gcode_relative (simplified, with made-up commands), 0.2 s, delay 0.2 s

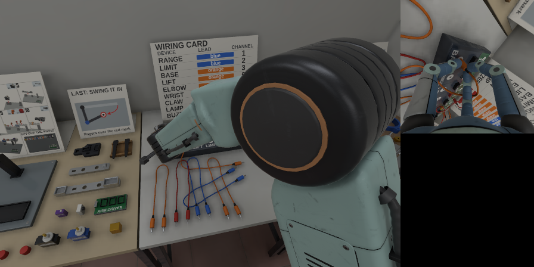R 549 221 65, 68 3 -73, 73 -2 68, 10, tips 0 -21 148, 7 4 141, -8 5 142. Base. Camera 62 195 598, 69 -13 -72, -19 -98 0

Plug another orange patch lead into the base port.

G91 G1 X0.0 Y0.0 Z0.0 A0.0 B0.0 C0.0 S8.4
